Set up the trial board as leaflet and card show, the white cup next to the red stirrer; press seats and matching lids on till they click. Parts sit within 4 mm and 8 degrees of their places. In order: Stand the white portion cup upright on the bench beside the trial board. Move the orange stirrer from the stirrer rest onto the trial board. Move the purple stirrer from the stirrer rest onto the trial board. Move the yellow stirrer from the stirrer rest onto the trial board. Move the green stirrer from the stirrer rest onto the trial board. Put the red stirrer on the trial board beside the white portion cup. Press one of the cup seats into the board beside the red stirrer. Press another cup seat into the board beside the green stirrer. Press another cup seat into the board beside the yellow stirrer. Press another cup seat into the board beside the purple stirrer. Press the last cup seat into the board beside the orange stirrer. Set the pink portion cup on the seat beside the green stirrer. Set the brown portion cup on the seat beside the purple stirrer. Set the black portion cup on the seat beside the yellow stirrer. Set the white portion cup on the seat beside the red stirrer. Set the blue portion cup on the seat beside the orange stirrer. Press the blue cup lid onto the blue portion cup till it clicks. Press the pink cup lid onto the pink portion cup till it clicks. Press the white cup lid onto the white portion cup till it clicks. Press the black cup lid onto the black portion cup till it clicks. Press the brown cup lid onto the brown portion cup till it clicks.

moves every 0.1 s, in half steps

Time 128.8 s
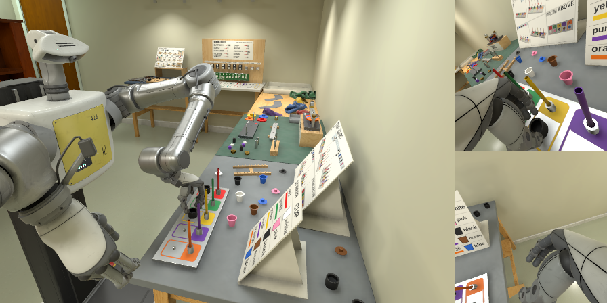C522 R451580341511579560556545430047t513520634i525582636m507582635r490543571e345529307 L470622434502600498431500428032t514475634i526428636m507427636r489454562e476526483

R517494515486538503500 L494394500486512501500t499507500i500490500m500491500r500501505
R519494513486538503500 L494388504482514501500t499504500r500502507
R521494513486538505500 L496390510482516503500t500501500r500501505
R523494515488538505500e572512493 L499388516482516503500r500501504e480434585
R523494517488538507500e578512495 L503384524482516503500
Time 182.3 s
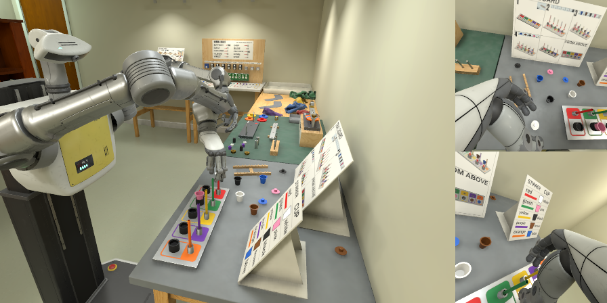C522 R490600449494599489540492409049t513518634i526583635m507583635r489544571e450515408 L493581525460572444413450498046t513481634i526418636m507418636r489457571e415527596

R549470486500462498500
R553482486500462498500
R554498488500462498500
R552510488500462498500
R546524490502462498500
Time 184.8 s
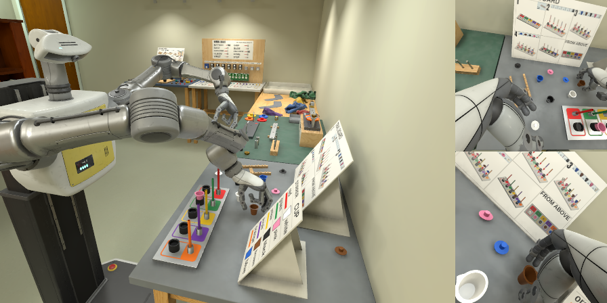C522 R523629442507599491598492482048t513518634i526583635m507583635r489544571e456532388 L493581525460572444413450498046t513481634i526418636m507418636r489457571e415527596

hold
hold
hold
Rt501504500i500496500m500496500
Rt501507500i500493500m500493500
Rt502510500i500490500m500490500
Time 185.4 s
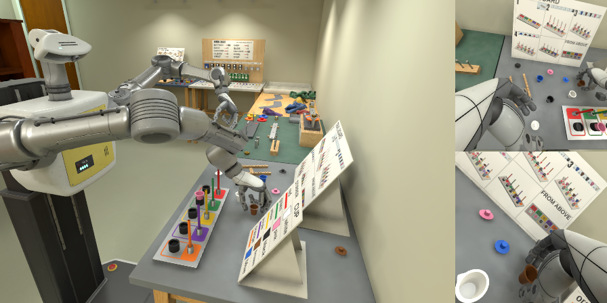C522 R523629442507599491598491482039t514523634i526578635m507578635r489544571e456532388 L493581525460572444413450498046t513481634i526418636m507418636r489457571e415527596

Rt502510500i500495500m500495500
Rt500503500i500495500m500495500
Rt500502500i500496500m500496500
Rt500502499i500497499m500498499
Rt501514496i499493498m500493497r500500498
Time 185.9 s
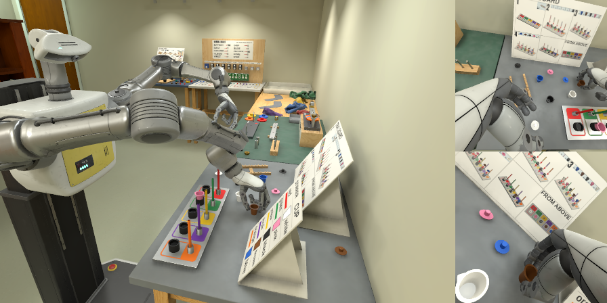C522 R523629442507599491598491482023t515531634i526570635m507571635r489544571e456532388 L493581525460572444413450498046t513481634i526418636m507418636r489457571e415527596

Rt500501500i500499500m500499500r500499500
Rt500502500i500499500m500498500
Rt500511497i499494499m499493498r500500498
Rt502521493i498490497m499490496r500500497
R494486498500504500500t501517495i499492498m500492497r500500497
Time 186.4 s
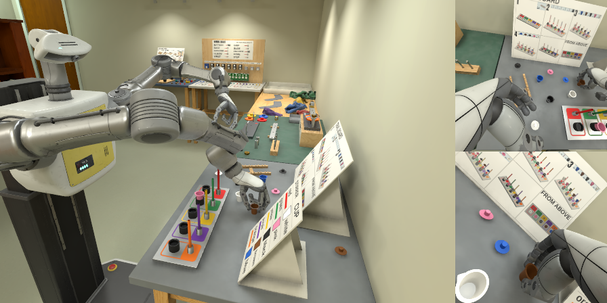C522 R523629442507599491598491482018t516534633i525568635m506569635r489543568e456532388 L493581525460572444413450498046t513481634i526418636m507418636r489457571e415527596

R488464497500512500500t501514496m500492497r500500497
R482446493500520500500t500511497i499494498m500493498r500500497
R473440489500530500500t500509498i499496499m500495499r500500497
R467444485500538502500t499507499m500496499r500501497
R467444483500540502500t499505499i500498500m500497499r500501497
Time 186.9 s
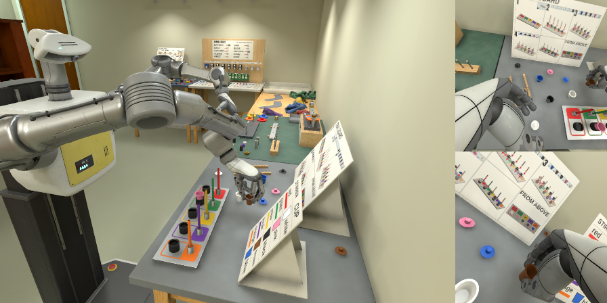C522 R517617440505599490591492459019t516533634i525568635m507569635r489544564e454524389 L493581525460572444413450498046t513481634i526418636m507418636r489457571e414527596

R469446481500540500500t499504499i500499500
R469446481500540500500t499502499m500498499r500501499
R467446483498542502500t499501500i500500499m500499500r500501500
R465450484498542502500t499501500r500501502
R461454482498540502500t499501500i500501500r500500503e489474515
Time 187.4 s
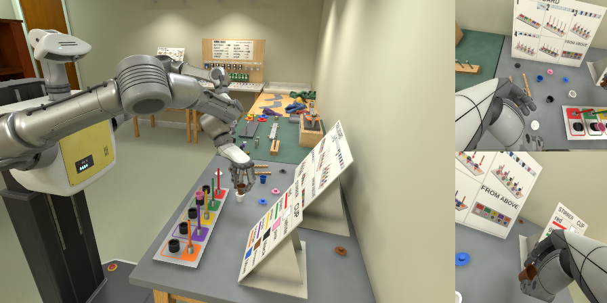C522 R509604436501599489571492430021t515531634i526569634m507569636r489545563e451516391 L493581525460572444413450498046t513481634i526418636m507418636r489457571e415527596

R459460480500540500500t499502499r500499503
R457466480500540500500t499503499i500499500m500498499
R453472480498540502500t499503499r500500501
R451476478498540502500t499504499i500498500m500497499
R451480476498540502500t499505499
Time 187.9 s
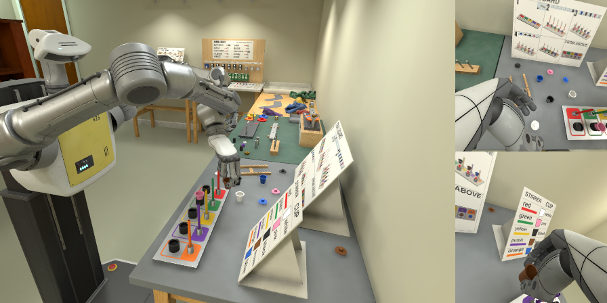C522 R498596431498599489543492410021t516532634i526568635m507569635r489544566e449511392 L493581525460572444413450498046t513481634i526418636m507418636r489457571e415527596

R449486472500542502500t499505499i499498500m500497499r500501498
R447492470500542502500t499504499
R443496471500540502500t499503500
R441496471500540502500t499502500i500499500m500498499r500499500e497496486
R441498471500540502500t499501500r500499502e490482496
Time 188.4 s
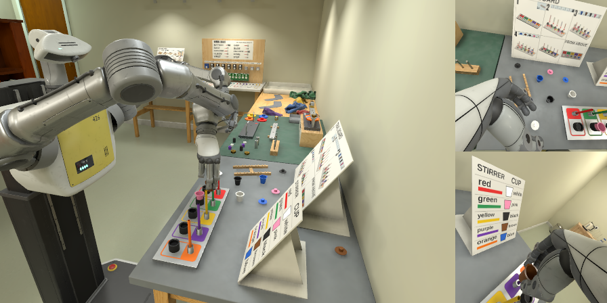C522 R486595425494599491513492401021t515531634i525568635m507569635r489545564e448509387 L493581525460572444413450498046t513481634i526418636m507418636r489457571e415527596

R441500473498542502500t499501500m500499500e490482496
R443504475498542502500t499501500i500500499r500500503
R447508476500540502500t499501500i500501500
R455516476500540502500t499501499r500499502
R461522478500542502500t499501499
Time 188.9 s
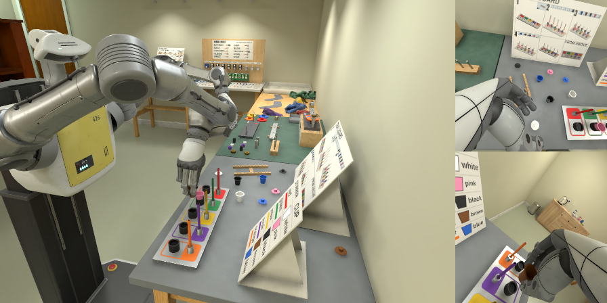C522 R473596419491599493478492403022t515531634i525569635m507569636r489544568e446507383 L493581525460572444413450498046t513481634i526418636m507418636r489457571e415527596

R467528479500542502500i500499500r500500501
R471534481500540502500r500500501
R479542485500540500500t500503500
R487546489500540500500t500503500i500499500
R492550492502540500500t500503500r500500499e515540487
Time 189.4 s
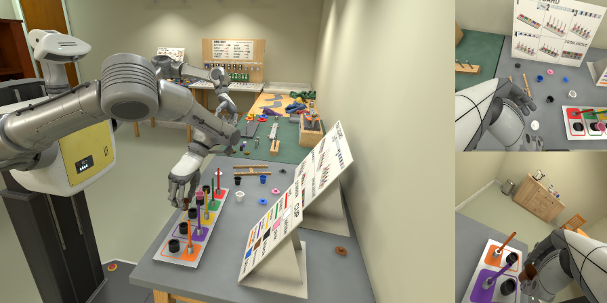C522 R467607415489599497442491419021t515531634i526569635m507569636r489544569e449515377 L493581525460572444413450498046t513481634i526418636m507418636r489457571e415527596

R492554494502540502500t500502500
R492550496500536500500t500501500
R494544496500530500500
R496530498502520500500r500500501
R498514498502510500500
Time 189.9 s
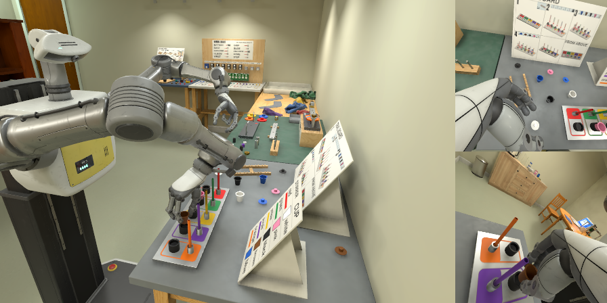C522 R466618414488599501423491437022t515531635i526568635m507569636r489544569e452524374 L493581525460572444413450498046t513481634i526418636m507418636r489457571e414527596

hold
hold
hold
R494506498502502500500r500500501
R492512498504506502500
R494518498
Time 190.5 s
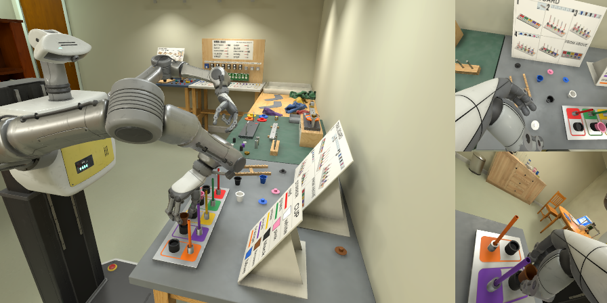C522 R465619414488599501422492438022t515531635i526568635m507569636r489544569e452526372 L493581525460572444413450498046t513481634i526418636m507418636r489457571e415527596

R498518496
R498516498
R498512500
hold
hold
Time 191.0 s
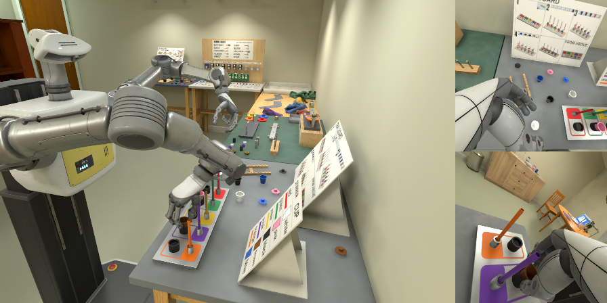C522 R465623414487599503421492439022t515531635i526568635m507569636r489544570e453529372 L493581525460572444413450498046t513481634i526418636m507418636r489457571e415527596

hold
Rt500501500i500500499m500499500
Rt500501500i500501500m500499500
Rt500499500m500501500
hold
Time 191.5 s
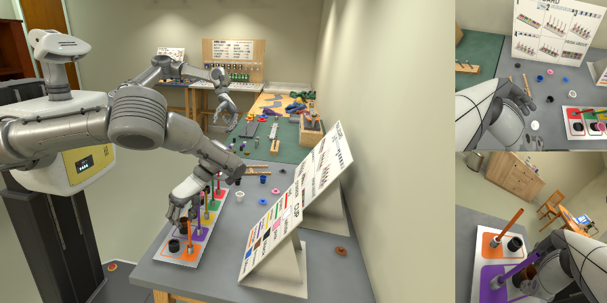C522 R465624414487599503421492439022t515531635i526569635m507569636r489544570e453528372 L493581525460572444413450498046t513481634i526418636m507418636r489457571e415527596

Rt500498500i500501500m500502500
Rt500498500i500502500m500502500
Rt499496500i500505500m500505500r500500501
Rt499493500i500508500m500508500
Rt499491500i500510500m500510500
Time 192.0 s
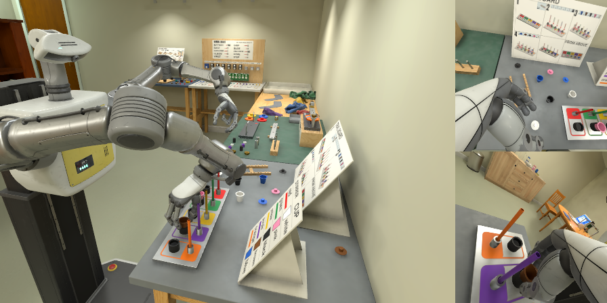C522 R465624414487599503421492439030t515527635i526573635m507573636r489544570e453528372 L493581525460572444413450498046t513481634i526418636m507418636r489457571e415527596

Ri500509500m500508500
Ri500505500
hold
hold
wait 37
R496486496500498498500 L500496492502494498500
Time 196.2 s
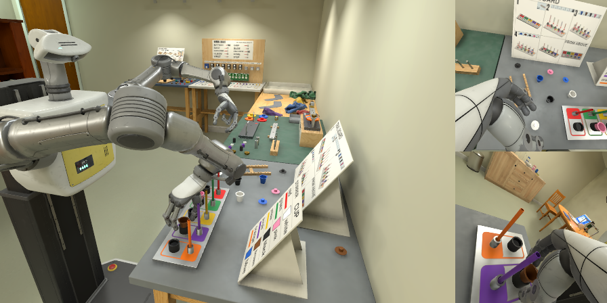C522 R465623414487599503421492439047t513519635i526583635m507583636r489544571e453528372 L493581525460572444413450498046t513481634i526418636m507418636r489457571e415527596

R494462492502496498500 L505496482506484496500
R491442482502488494500 L509496472512474493500
R487434473503476488500 L510498464514466493500
R486436465505466484500e463428474 L512496461516462493500
R486438463505464482500 L512494463516464493500
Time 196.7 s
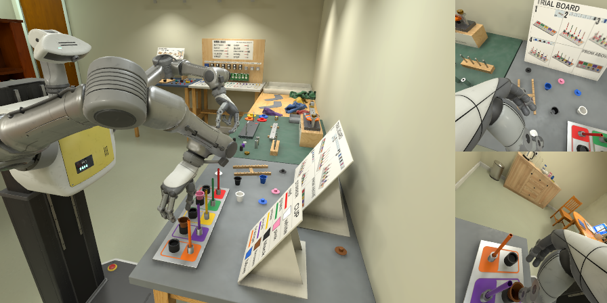C522 R464609408497600504434501425047t513519635i526583635m507583636r489544571e447516367 L497581517479580444415456470046t513481634i526418636m507418636r489457571e417526595

R486438463505464482500 L514494461516464493500
R484438463503464484500 L516494457516464495500
R486440461503464484500 L516496457516462495500
R488442460503464482500 L516496459516462497500
R486442461505464482500 L512502461518462499500
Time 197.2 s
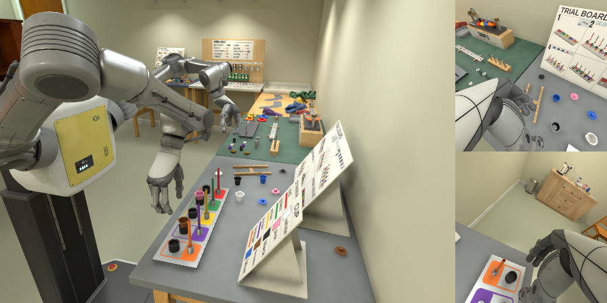C522 R461594399511599510462513408047t513519635i526583635m507583636r489544571e433500355 L503581508499587451429465439046t513481634i526418636m507418636r489457571e431524589

R484444463505464484500 L510508465518464501500e578484448
R482446461505464484500e427466445 L509518470518464503500e576484445
R482448457505464484500 L509522474518462503500
R482450453507464484500 L505528478516462505500
R482456447507464484500 L503534478516462507500
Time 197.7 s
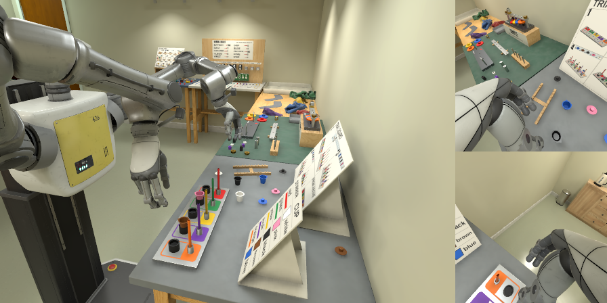C522 R458581389520596521497523403047t513519635i526583635m507583636r489544571e412493338 L506586502510593465454473415046t513481634i526418636m507418636r489457571e449521576

R481466443509466486500 L503538480516464507500
R481476439511466485500 L503540482516464507500
R481484435513464487500 L503540484516464509500
R481492431514464489500e378558419 L503540484514464509500
R479500429516464491500e375566430 L503540486512464509500
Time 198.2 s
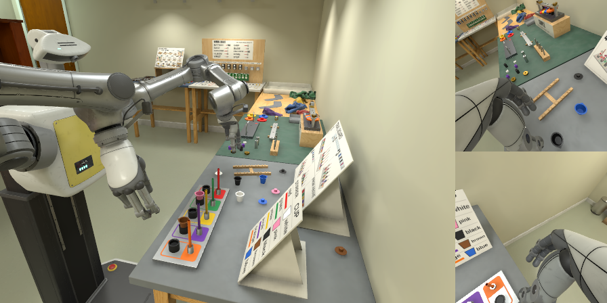C522 R454576375521591536527531409048t513519635i526583635m507583636r489544571e383502316 L507596499512597480482482403046t513481634i526418636m507418636r489457571e465524560

R479504431516464493500 L503540488513462511500
R481506431516464493500 L506538490513462511500
R483506431518464495500 L508538490511464512500e535510440
R483506429518464495500 L508538490509464512500e531504439
R479508427518464497500 L507538488509464514500e529504437
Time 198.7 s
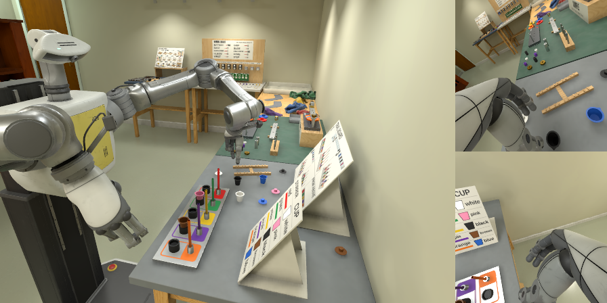C522 R449577356509582557558542430048t513519635i526583635m507583636r489544571e354520305 L509607496505600494520493402046t513481634i526418636m507418636r489457571e475528546

R477510427518464497500 L508538490509464514500e529514439
R481512429518464497500 L508540492509464514500e526524449
R485512435516466497500 L508540492507464514500e524524449
R490512446514470497500 L506540490507464514500e522530451
R492508464510480498500 L506534490505466512500e520534457
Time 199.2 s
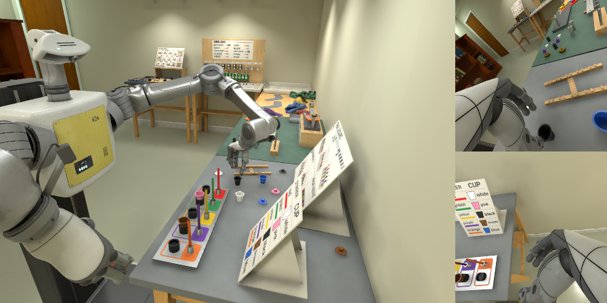C522 R444580340492573568575549456048t513519635i526583635m507583636r489544571e342527305 L510618493493600501551505414046t513481634i526418636m507418636r489457571e481533532

L504530492505472512500e516536465
R498496500 L502520496502480508500e511522473
R498496504500498500500
L500500500
R496498502500500500500
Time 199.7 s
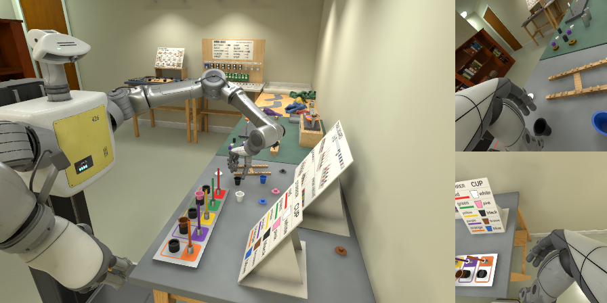C522 R444581339490572569576550459048t513519635i526583635m507583636r489544571e342527304 L511621492488599502560509421046t513481634i526418636m507418636r489457571e483537527

R498498502
hold
hold
R498498504 L498500504
R498498508 L498500506
R498498508 L498500508
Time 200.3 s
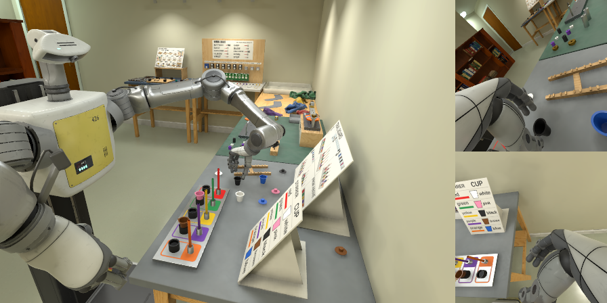C522 R444581339491572569576550458048t513519635i526583635m507583636r489544571e342527304 L511621492488599502560508420046t513481634i526418636m507418636r489457571e483537527

hold
hold
hold
L496518500
L494536498
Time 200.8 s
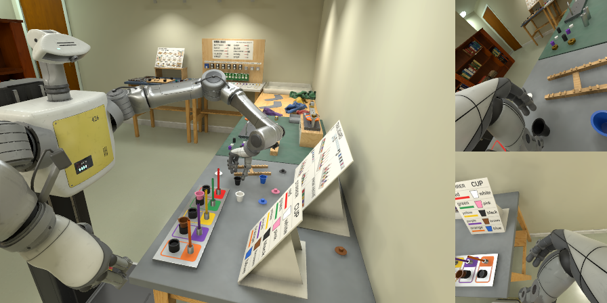C522 R444581340491572569576550458048t513519635i526583635m507583636r489544571e342527304 L510624492488599502560509420046t513481634i526418636m507418636r489457571e483538528

L496542498
L500532500
L500518502
hold
hold
hold
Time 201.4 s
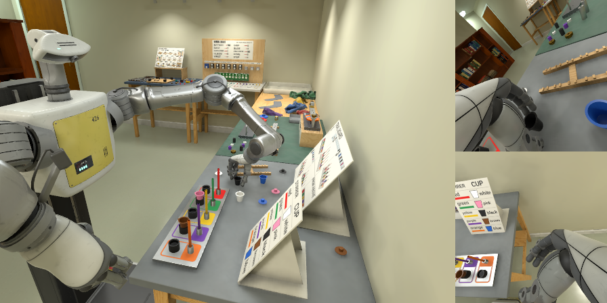C522 R444581340491572569576550458048t513519635i526583635m507583636r489544571e342527304 L510629492488599502560509420046t513481634i526418636m507418636r489457571e484542526

Lt500498500i500502500m500502500
Lt501494500i500506500m500506500
Lt501491500i500509500m500509500
Lt502490500i500506500m500506500
Lt501496500i500506500m500506500
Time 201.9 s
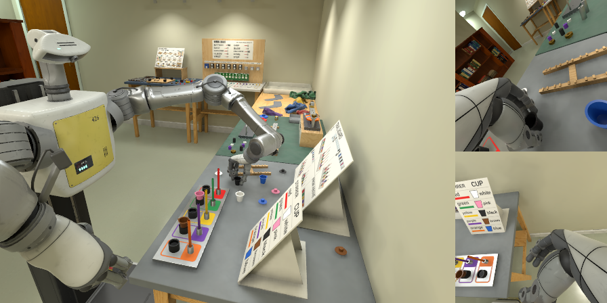C522 R444581340491572569576550458048t513519635i526583635m507583636r489544571e342527304 L510629492488599502560508420028t515471634i526426636m507426636r489457571e484542526

Lt501496500i500504500m500504500
Lt500493498i499505499m500505498r500500499
Lt500499500i500502500m500502500r500500501
L498494500i500501500m500501500
L496474498500506500500t500497499i500503499m500503499r500500499
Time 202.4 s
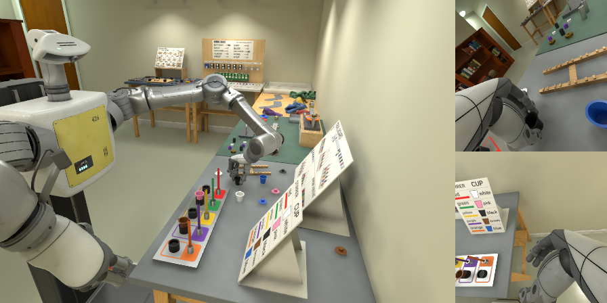C522 R444581340491572569576550458048t513519635i526583635m507583636r489544571e342527304 L510629492488599502560509420022t515469634i526431636m507430635r489457572e484542526

L494448492500512500500t501491497i499505498m500505498r500500497
L489424484500524500500t501491498i499505499e492446490
L485410475500534500500t500494499i500503500r500500497e487420475
L479406471500538500500t500493499i500504499r500500497e485418471
L477410469500538502500t500494499i500503499m500503499r500500497e481426475
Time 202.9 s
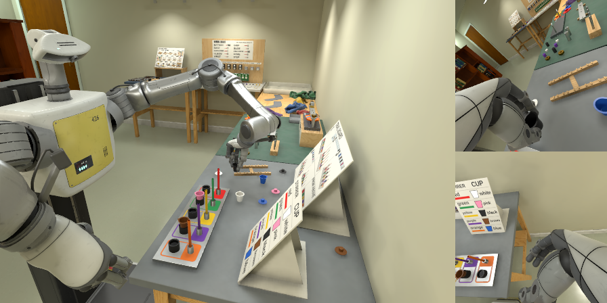C522 R444581340491572569576550458048t513519635i526583635m507583636r489544571e342527304 L507609486489599504537508408019t516467634i526432635m507432635r489457567e481526524

L471424467500540502500t500496499i499502499m500502500r500500497e479428471
L464438464500540500500t500498499i499501500m500501500r500499497e478432465
L460454452500538500500t500499500r500499499
L457466442500538500500t500499500i500501500m500501500r500499501
L453482432500540502500t500499500r500500502
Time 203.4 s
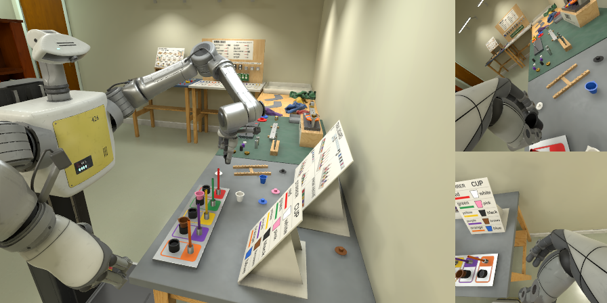C522 R444581340491572569576550458048t513519635i526583635m507583636r489544571e342527304 L498596474492599508503508400021t515469634i525432635m507432635r489455565e477511516

L447492428500540502500t500499500i501500500m499500500r500500503
L443498426500538500500
L443498426500538500500r500500502e491484428
L445500426500538500500i499500500r500501502e491488428
L449504428500538500500m501500500e491494430
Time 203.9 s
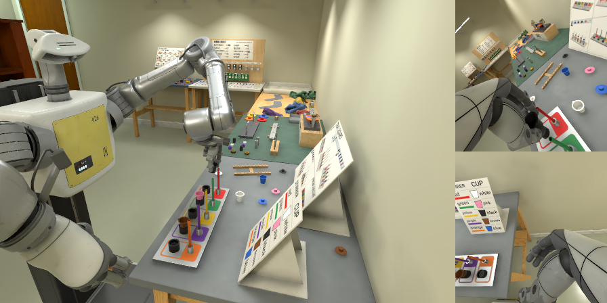C522 R444581340491572569576550458048t513519635i526583635m507583636r489544571e342527304 L485596454495599511469509405021t515469634i526431635m506431635r489456568e475507499

L449516432498538500500e493502432
L449528438498540502500t499500500r500500501
L451542444498540502500
L460552452500540500500
L466566459498538500500
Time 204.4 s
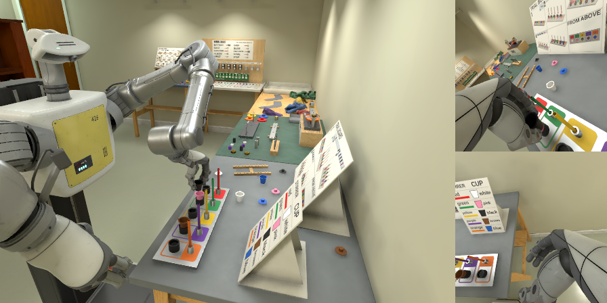C522 R444581340491572569576550458048t513519635i526583635m507583636r489544571e342527304 L474606439498599513438509422022t515469634i525431635m507431635r489456569e473510482

L472574465498538500500
L479568471498532500500
L483552479498524500500
L489528488498514500500
L496508498
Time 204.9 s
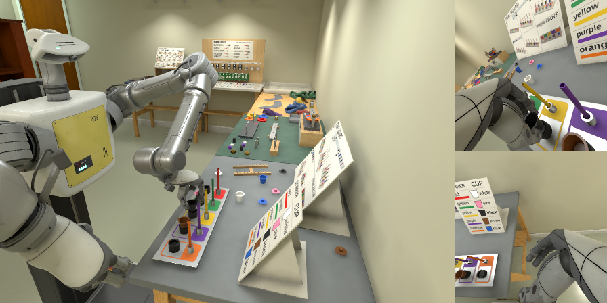C522 R444581340491572569576550458048t513519635i526583635m507583636r489544571e342527304 L470619432501599512422508437022t515469634i525431635m507431635r489456569e473518472

hold
hold
L498504508494500496500
L499508512490500494500
L497514512
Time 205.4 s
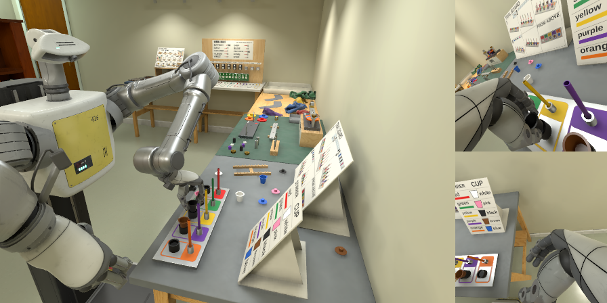C522 R444581340491572569576550458048t513519635i526583635m507583636r489544571e342527304 L470620434503600508423507437022t515469634i525431635m507431635r489456569e474518473

L496516508
L498514504
L500510502
hold
Lt500499500i500501500m500501500
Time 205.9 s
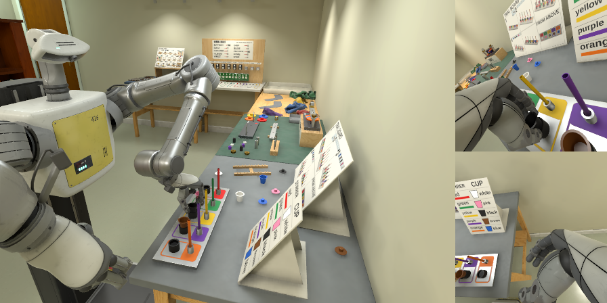C522 R444581340491572569576550458048t513519635i526583635m507583636r489544571e342527304 L470623434503600508423507437022t515469634i525431635m507431635r489456569e475521473

hold
Li500499500m500499500
hold
Lt500502500i500496500m500496500r500500501
Lt499508500i501491500m500491500
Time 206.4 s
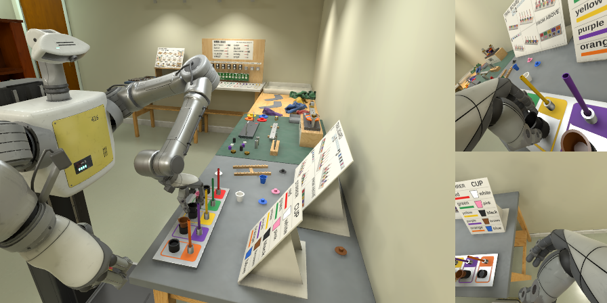C522 R444581340491572569576550458048t513519635i526583635m507583636r489544571e342527304 L470623434503600508423507437025t515470634i525429635m507429635r489456570e475520473

Lt498511500i500487500m500488500r500500502
Lt498510500i500490500m500490500
hold
hold
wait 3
L498494502
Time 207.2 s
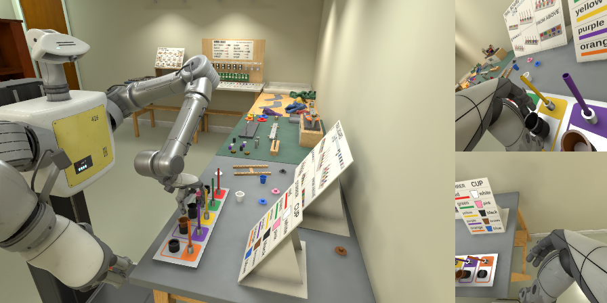C522 R444581340491572569576550458048t513519635i526583635m507583636r489544571e342527304 L470623434503600508423507437048t513481635i525417636m507417635r489456572e475521473

L500472504500502500500
L502446506500506500500
L508422510500518500500e484436539
L513410513500530500500
L519406517502536500500
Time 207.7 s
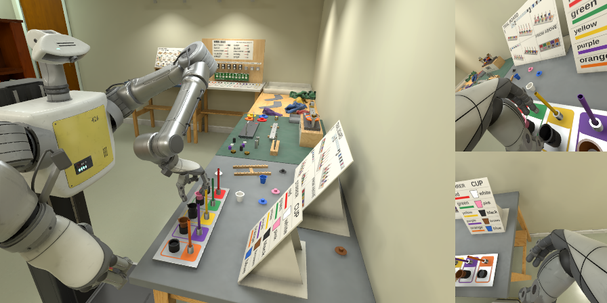C522 R444581340491572569576550458048t513519635i526583635m507583636r489544571e342527304 L472609435504600508416507447048t513481635i525417636m507417635r489456572e472509481

L523410519502538500500
L531424527502538500500
L540440534502540500500
L550456542500540500500
L560470549500538500500
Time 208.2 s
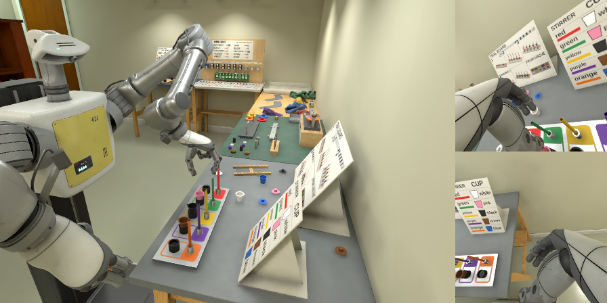C522 R444581340491572569576550458048t513519635i526583635m507583636r489544571e342527304 L481592442506600507402508479048t513481635i525417636m507417635r489456572e469497505

L570484553500538500500e497504610
L576496553502538498500
L574508551502538498500
L568522547500538498500
L556536540500538498500
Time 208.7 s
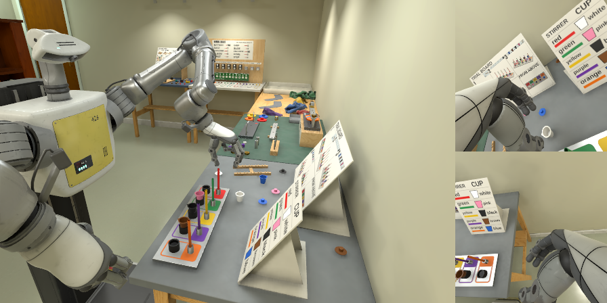C522 R444581340491572569576550458048t513519635i526583635m507583636r489544571e342527304 L500592454509599506401508513048t513481635i525417636m507417635r489456572e468501531

L547550532500538498500
L537562524500538498500
L531574523500538500500
L523584521498538500500e513550527
L517590517498536498500
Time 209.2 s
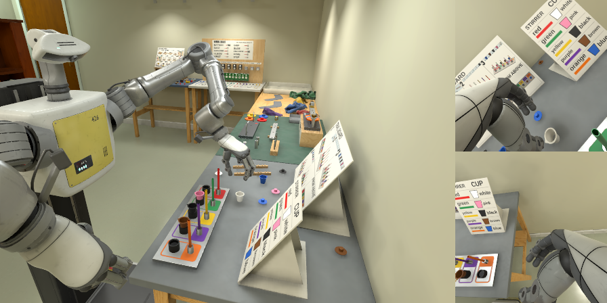C522 R444581340491572569576550458048t513519635i526583635m507583636r489544571e342527304 L509606460511599505410508543048t513481635i525417636m507417635r489456572e470513543

L513578513498532498500
L508560508500524500500
L504532504500514500500
L500512502
hold
